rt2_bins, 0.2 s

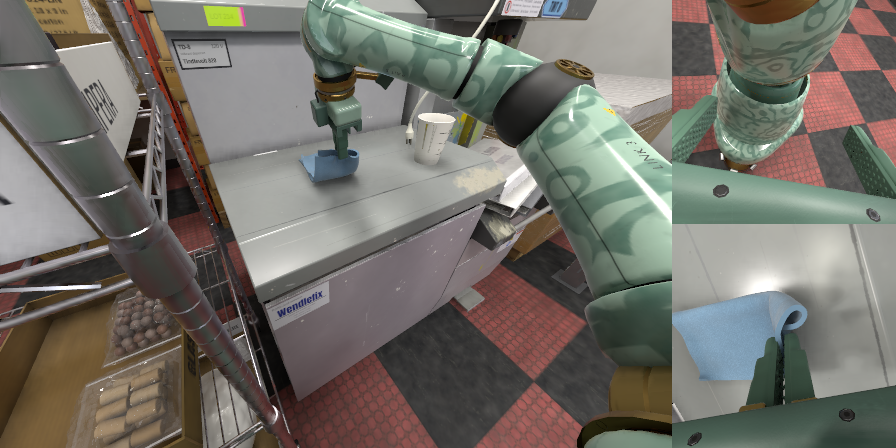R 680 -297 931, 19 -22 -96, -96 15 -22, 4. L 152 354 875, -38 -75 -53, -91 40 9, 110. Camera 270 -43 1124, 67 -39 -63, -51 -86 0

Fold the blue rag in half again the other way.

0 153 125 142 124 112 129 249 128 128 128 128 128 128 0
